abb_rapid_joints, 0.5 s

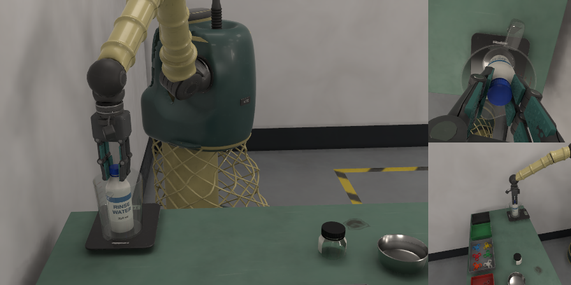R joints 154 24 -54 86 9 -61 -6, 509 -839 186, 0 0 -100, -82 -57 0, 29. Torso joints 484. Camera 1469 -1470 708, -65 66 -38, 72 70 -2
MoveAbsJ [153.9,23.6,-53.6,85.6,9.1,-60.8,-5.8], vmax, fine, tool0;
g_MoveTo 29.1;
Set_torso [484.4];

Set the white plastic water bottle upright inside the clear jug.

MoveAbsJ [153.9,23.6,-53.6,85.7,9.1,-60.7,-5.8], vmax, fine, tool0;
g_MoveTo 0.0;
